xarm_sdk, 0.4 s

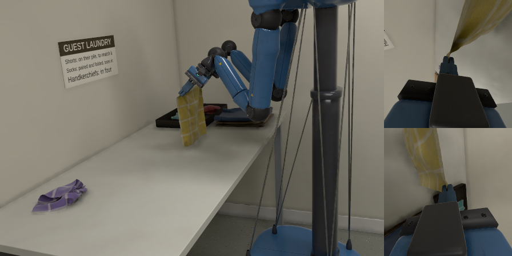R 486 -97 271, 63 21 -75, 77 1 64, 2. L 485 140 273, 66 31 -68, -72 0 -69, 2. Base. Camera -262 1768 601, 39 -88 -27, -92 -38 -8
right.set_servo_cartesian([485.9, -97.2, 270.6, 139.4, -8.9, 97.9])
right.set_gripper_position(16)
left.set_servo_cartesian([484.7, 140.2, 273.2, -134.7, 13.1, -77.1])
left.set_gripper_position(16)
base.move(0.0, 0.0, 0.0)

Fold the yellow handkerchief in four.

right.set_servo_cartesian([520.0, -97.5, 244.2, 139.9, -9.4, 97.8])
right.set_gripper_position(0)
left.set_servo_cartesian([518.9, 140.6, 247.2, -135.7, 13.1, -77.3])
left.set_gripper_position(0)
base.move(0.0, 0.2, 0.0)
